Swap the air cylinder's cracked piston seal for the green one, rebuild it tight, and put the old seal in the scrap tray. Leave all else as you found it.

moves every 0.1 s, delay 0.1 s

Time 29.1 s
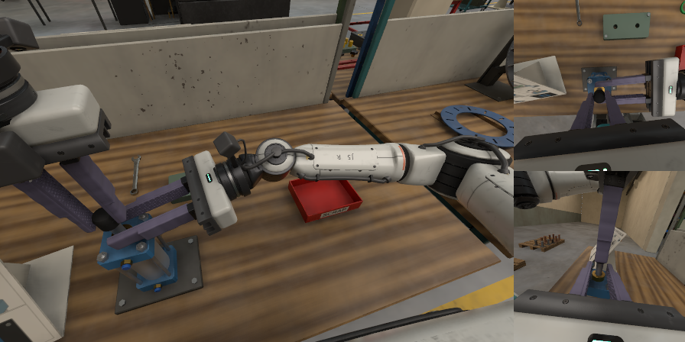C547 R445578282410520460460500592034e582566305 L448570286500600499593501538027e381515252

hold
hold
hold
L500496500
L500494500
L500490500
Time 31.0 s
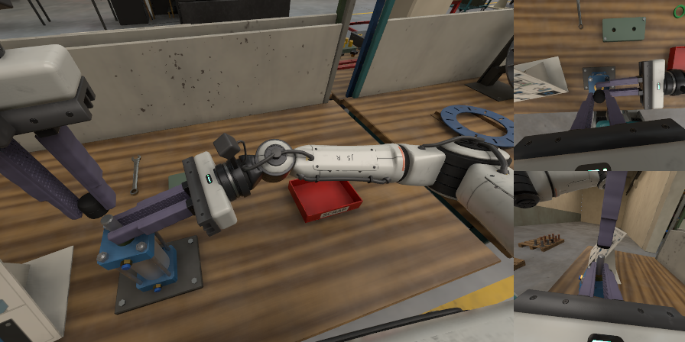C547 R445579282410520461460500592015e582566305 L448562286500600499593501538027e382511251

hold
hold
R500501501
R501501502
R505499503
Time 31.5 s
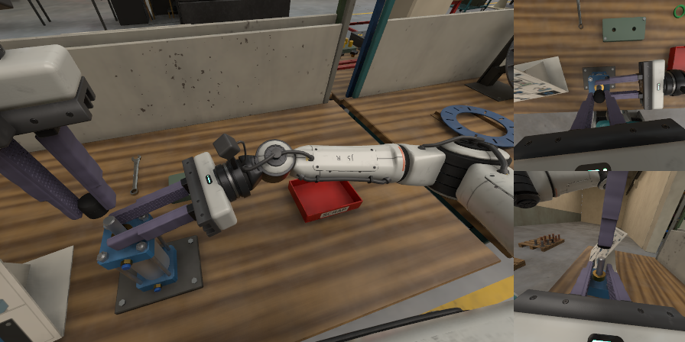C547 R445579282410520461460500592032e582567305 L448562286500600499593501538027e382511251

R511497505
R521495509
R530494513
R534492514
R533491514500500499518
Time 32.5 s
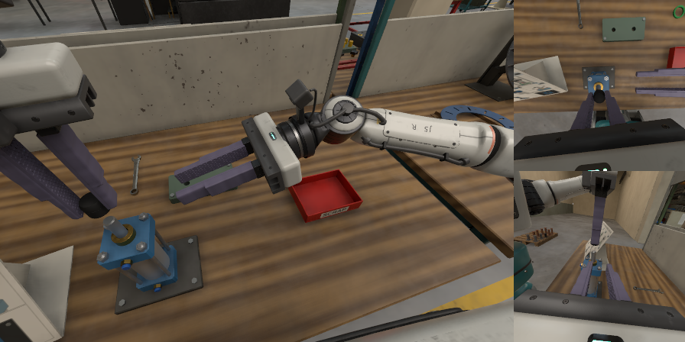C547 R471568298409530472470501596032e605554297 L450561286500600499592501539027e383510252

R537492548502519483500 L545521499500492500500
R538500549501519482500 L550533499500490499500
R538503550500520482500 L550540499500490499500e535500531
R538504549499520482500 L549542498500490499500e540502531
R539506549497520482500 L550543499500490498500e543507530
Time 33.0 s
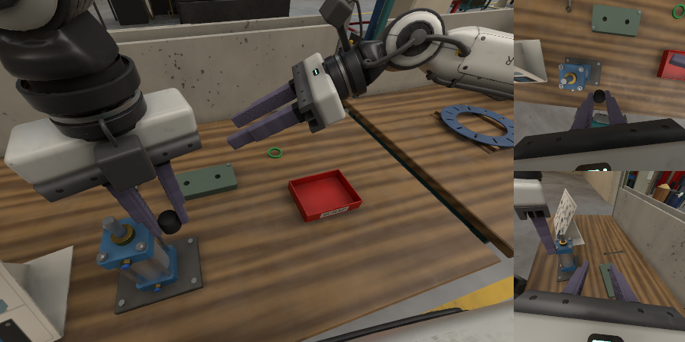C547 R490563325419559505506501600050e614533290 L472574285499600498585502553027e399507267

R539506548496519483500 L550543500501490498500
R538506545495519483500 L550543500501490499500
R537505541494519484500 L551543499500490499500
R534503536494517486500e484483509 L551543498500490498500
R525503526495512490500e487486507 L551542500501491498500
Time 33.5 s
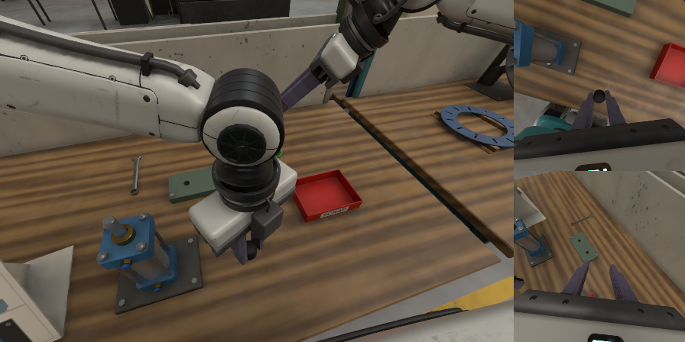C547 R511566351447582523543502590050e610524292 L500598285499600497573502568027e427513282

R515501516497507494500 L549541501501491499500
R507501507499503497500 L540541501501492499500
L529538501501494499500
R499501500500500499500 L516528501
L506517501501499499500
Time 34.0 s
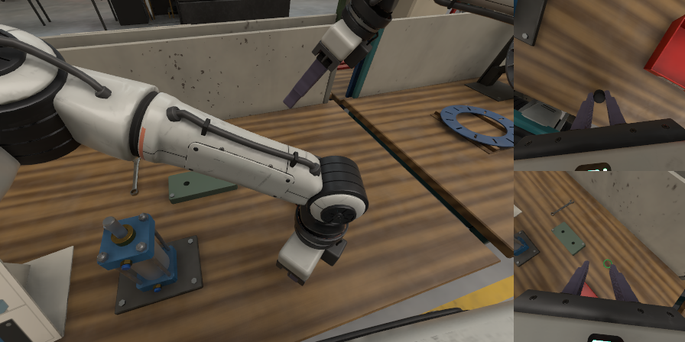C547 R519567359459588525554502584050e606520294 L523621285500600498562502579027e453527287

L501509501
L499505500
R500500499
hold
hold
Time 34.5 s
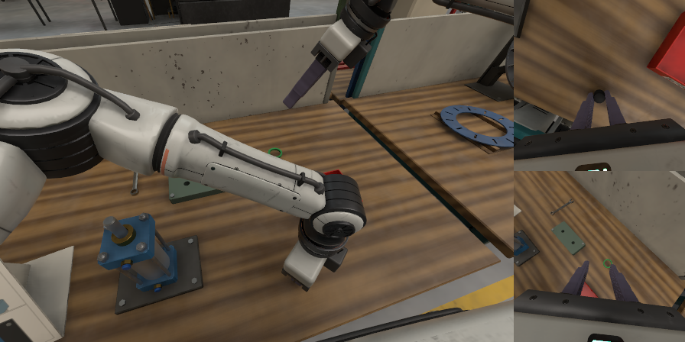C547 R519567359459588525554501584050e606520295 L524626285501600499561500579027e454530287

hold
L500500500500500500515
hold
hold
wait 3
L500496500
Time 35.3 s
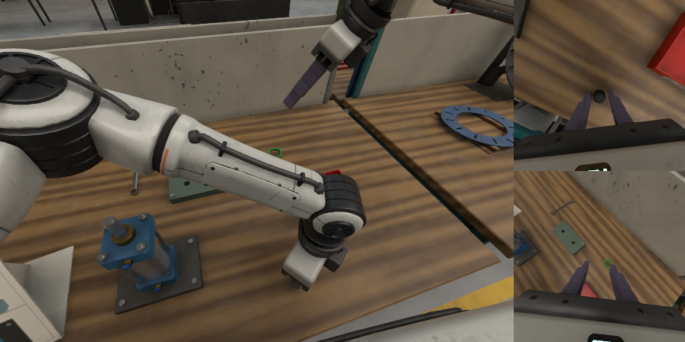C547 R519567359459588525554501584050e606520295 L524626285501600499561500579042e454530287

L500488499
L497475500500502500500
L493459501500505500500
L484450502500513500480
L473447502500525500500
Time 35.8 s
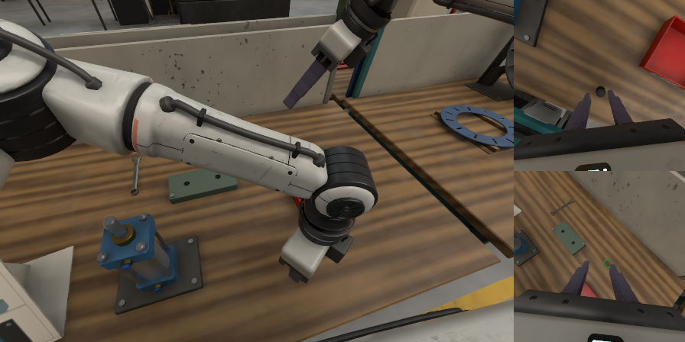C547 R519567359459588525554501584050e606520295 L522612285501600499566500575042e451525286

L463448503499535500500
L456451503499540501500
L453453503500542501500
L451452504500543501500
L450452504499543502500
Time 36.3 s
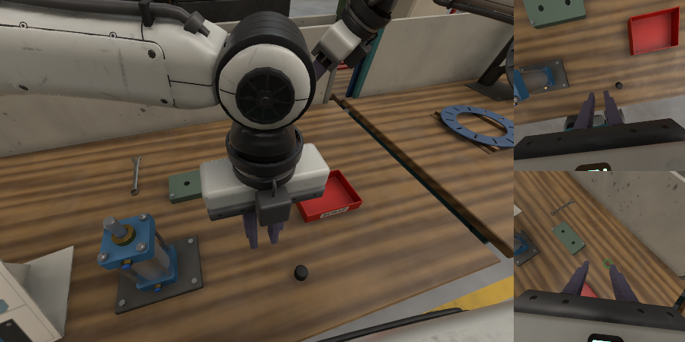C547 R519567359459588525554501584050e606520295 L500584286501600499599499515022e426515283

L450453504499544502500
L448460504500547501500e459500480
L444472504500551501500e458508479
L442484503500553501500e460517480
L442492504499553502500e460522479
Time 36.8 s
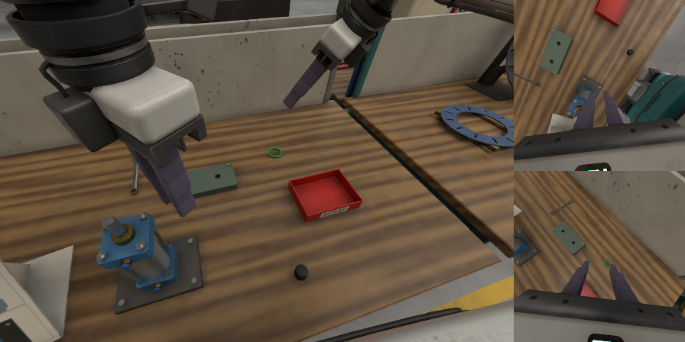C547 R519566359459588525554501584050e606520295 L472563287500600500573500432022e401515272

L442498504500552502500e464523477
L443504504500551501500e466525474
R500500500 L451515503500544501500e471519472
L464529502500533502500e476511472
L480534501500520502500e484503478
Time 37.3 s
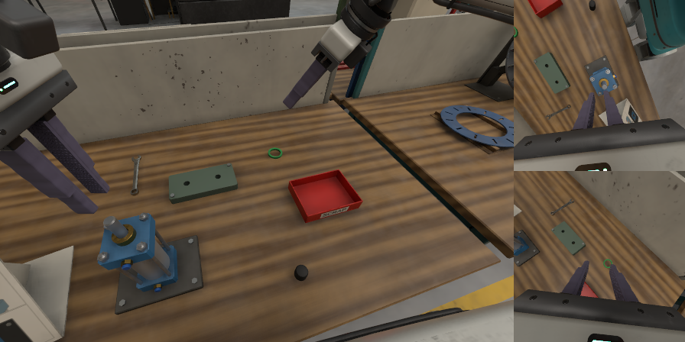C547 R519567359459588525554501584050e606520295 L442566288499600501491501400022e382527258

L493530501500508501500e490500486
L499522501e495499493
L500512500500500500500
L500504500
L500501500
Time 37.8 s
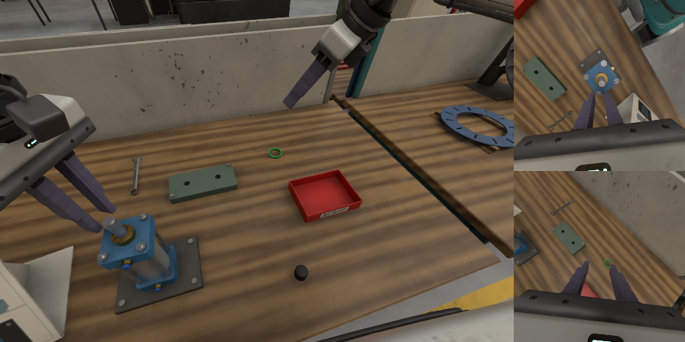C547 R519567359459588525554501584050e606520295 L439578289498600501479501402022e376528251

hold
hold
L500505500
L500509500
L499512500
L500512500
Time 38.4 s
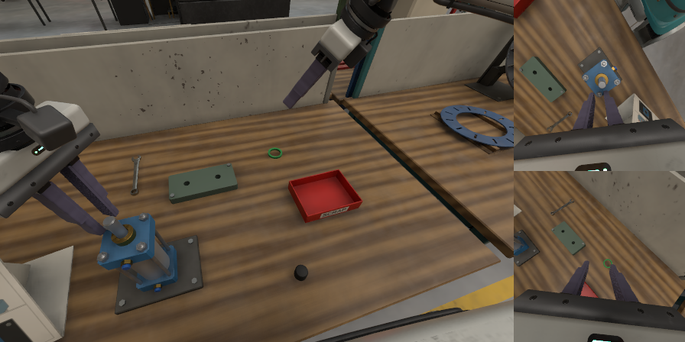C547 R519567359459588525554501584050e606520295 L439581289498600501479501402022e376529251

L500509500
L500505501
hold
L501501500500500500478
hold
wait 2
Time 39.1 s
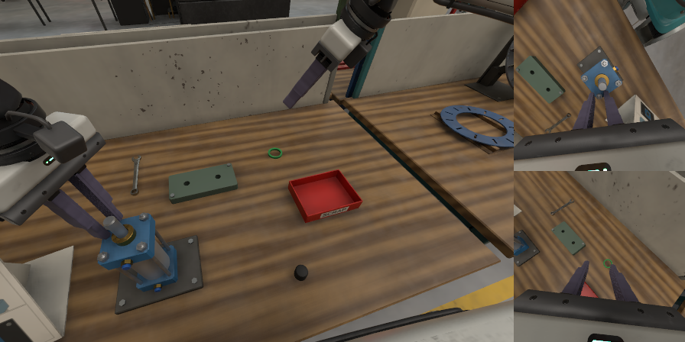C547 R519567359459588525554501584050e606520295 L439584289498600501479501402022e376531251

hold
hold
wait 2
L500501500500486500500
L500501500500471500500
L500501500500459500500
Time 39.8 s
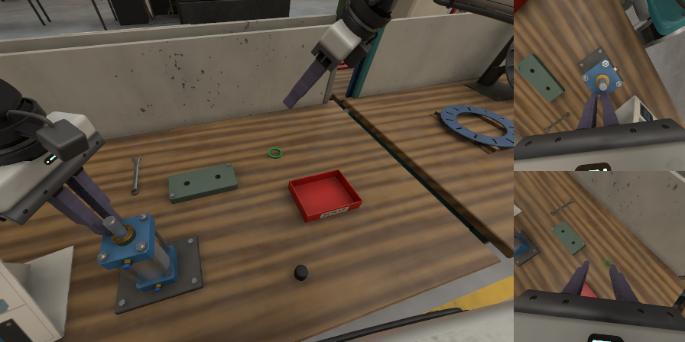C547 R519567359459588525554501584050e606520295 L439584289498600501487501401012e376531251

L500501500500451500500e500493498
L500501500500447500500
L500501500500446500500
L500501500500446500500
L500501501500446500500e500493498
